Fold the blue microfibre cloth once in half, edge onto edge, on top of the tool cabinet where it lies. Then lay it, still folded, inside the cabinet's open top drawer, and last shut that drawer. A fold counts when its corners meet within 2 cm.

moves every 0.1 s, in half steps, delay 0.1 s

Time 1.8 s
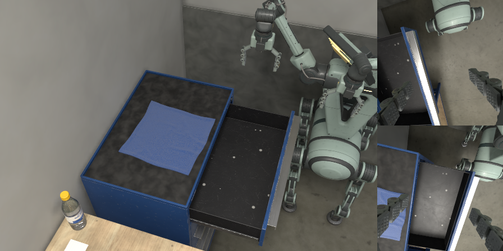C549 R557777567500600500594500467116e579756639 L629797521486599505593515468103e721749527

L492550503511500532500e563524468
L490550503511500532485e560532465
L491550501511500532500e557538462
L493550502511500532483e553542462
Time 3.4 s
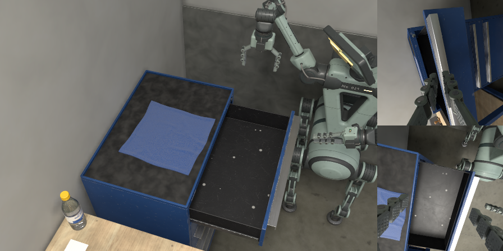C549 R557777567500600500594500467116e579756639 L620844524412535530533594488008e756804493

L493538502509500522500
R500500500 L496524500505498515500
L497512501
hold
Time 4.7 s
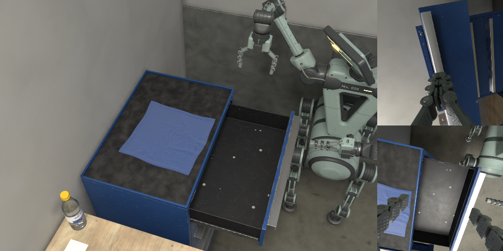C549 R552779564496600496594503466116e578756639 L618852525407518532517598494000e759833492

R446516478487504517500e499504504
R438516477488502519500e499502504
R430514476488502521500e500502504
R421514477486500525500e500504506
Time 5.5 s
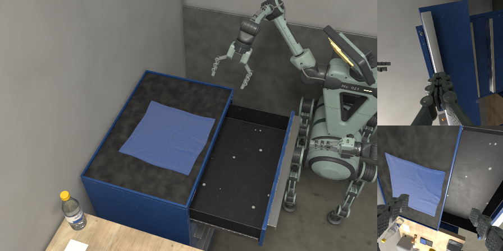C549 R521785555465591479589525462116e577757640 L618852525407518532517598494000e759833492

R399500490491490541500e500506511
R400496492492488544500e500506511
R401492495496486545500e500504511
R406490494499484547500e501504509
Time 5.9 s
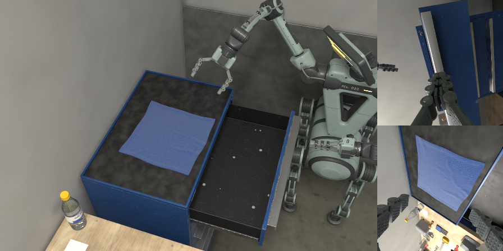C549 R499786552442575470580548465116e577758642 L618852525407518532517598494000e759833492

R414490495501480548500e501506509
R425490495503476548500e502506511
R438490494507472550500e501504513
R452494491509468548500e500504511
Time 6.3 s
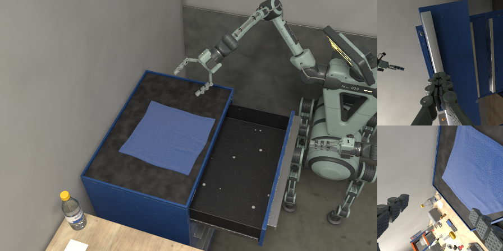C549 R480784551424552460563574477116e577760643 L618852525407518532517598494000e759833492

R466502487512464547500e501506509
R480510484515460546500e501506509
R498520482516458542500e498506510
R518526481517454541500e500506511
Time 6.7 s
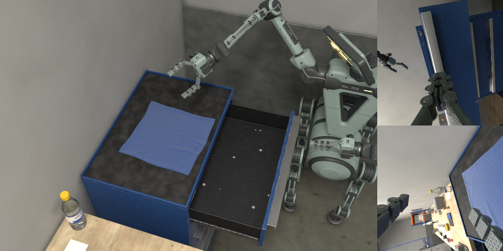C549 R471784548423528443535594499116e576761645 L618852525407518532517598494000e759833492

R536526477516450538500e500506511
R553512473511446538500e498508510
R562484472510444542500e494514515
R556458481509448548500e491520518
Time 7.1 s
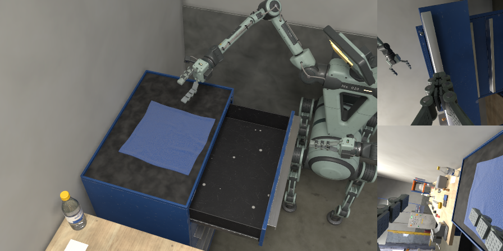C549 R479789543443515419501598518116e576763648 L618852525407518532517598494000e759833492

R540452496513456550500e488526519
R527458508514464548500e483532521
R520472516517470547500e483532521
R514486525520474544500e482532519
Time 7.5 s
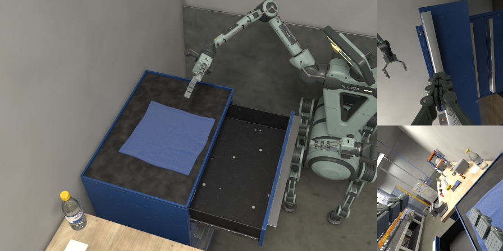C549 R489780542470508405458589521116e573769653 L618852525407518532517598494000e759833492

R508500531523476541500e483534517
R501512537524480537500e482534514
R492522544526484533500e484532513
R484530547529486530500e483532511
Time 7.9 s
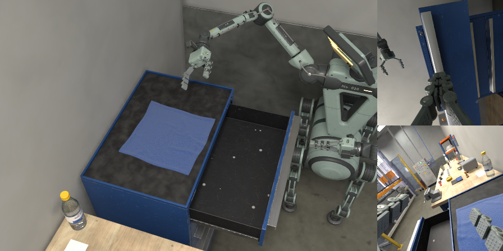C549 R491780548484517403429566524116e570776657 L618852525407518532517598494000e759833492

R478536552531490527500e484528509
R472540556531494525500e486526508
R471540560530496522500e487526506
R468542561530498518500e486524503
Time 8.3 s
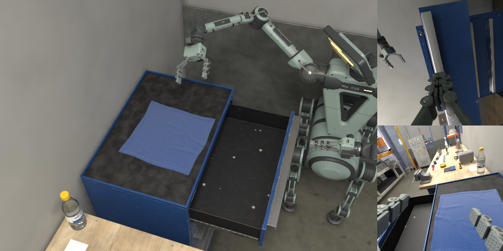C549 R486787560486536408415543530116e566783659 L618852525407518532517598494000e759833492

R466542562531500514500e487522501
R465542564530502511500e487520500
R465538564529504509500e490516498
R468536561525506507500e489518500
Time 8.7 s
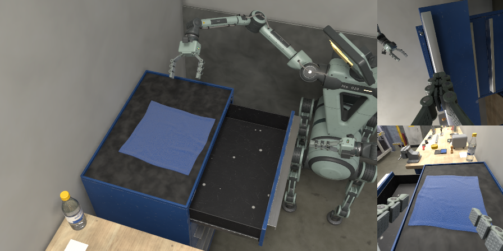C549 R479797574481554418411525537116e564788660 L618852525407518532517598494000e759833492

R472534558524506505500e491516501
R474532557522506504500e488512498
R476528553520506503500e494512500
R480524548519506501500e493512497
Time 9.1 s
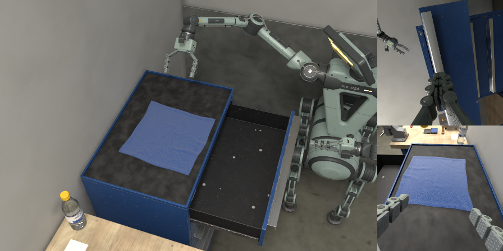C549 R472804588475567430411514544116e562792660 L618852525407518532517598494000e759833492

R483520540517506500500e493508495
R487520536515506501500e494510500
R489514530511504500500e496508499
R492510522509502499500e497504497
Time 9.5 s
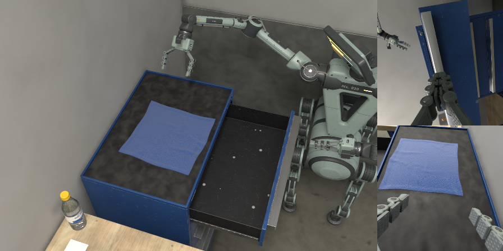C549 R468809597472575440413507549116e560795660 L618852525407518532517598494000e759833492

R494508515506502500500
R498506510
hold
R500500500
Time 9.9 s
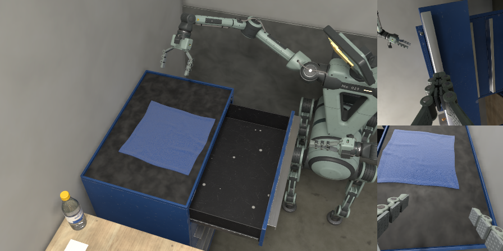C549 R467811601471577443414505551116e560796660 L618852525407518532517598494000e759833492

hold
hold
R493506497500500500492
R485512494500500500471
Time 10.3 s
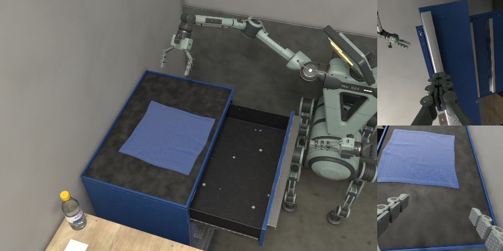C549 R467811602471577444414505551116e560796660 L618852525407518532517598494000e759833492

R475524488
R463532486500502500460
R457536484500502500460
R457538484502500501460
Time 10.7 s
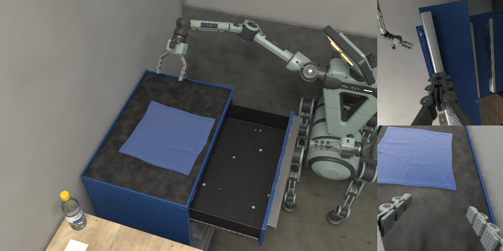C549 R460817599471577444414505551102e556798656 L618852525407518532517598494000e759833492

R458536482502500501460
R461532483500502500460
R470524489500502500469
R481514495
